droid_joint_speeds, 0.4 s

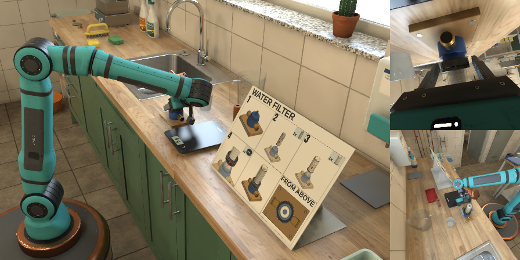R joints 31 4 104 47 101 -122, 608 -137 62, 3 82 -57, -100 4 -1, 77. Base. Camera -83 -1381 771, 46 73 -50, 85 -53 0

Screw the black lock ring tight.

[-0.03, 0.05, -0.06, -0.09, 0.14, -0.13, 0.30, 0.000, 0.000, 0.000]
